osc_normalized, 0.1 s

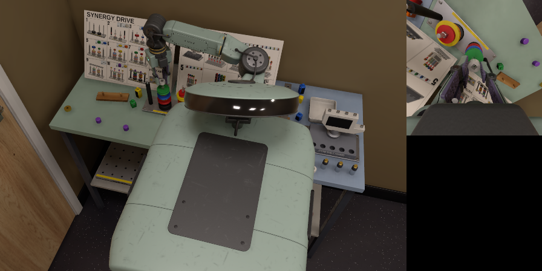R 581 367 170, 0 0 -100, -68 73 0, 24. Base. Camera -410 -62 1175, 59 16 -79, 25 -97 0

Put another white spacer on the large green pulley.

[-0.002, -0.002, -0.041, 0.000, 0.000, 0.000, 0.99, 0.000, 0.000, 0.000]
